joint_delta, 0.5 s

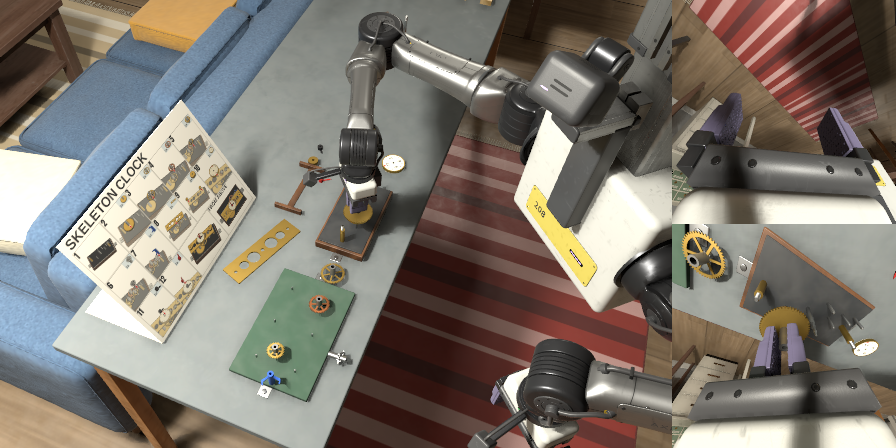R joints 89 66 -91 131 -92 88 -112, 387 -281 915, -1 1 -100, -6 -100 -1, 12. L joints -16 129 26 125 124 -74 45, 377 311 1085, 0 0 -100, 0 -100 0, 94. Torso joints 406. Base. Camera 731 486 1946, -22 -56 -80, -93 36 0

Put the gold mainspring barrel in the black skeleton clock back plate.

R467496483495454478496496 B500500500
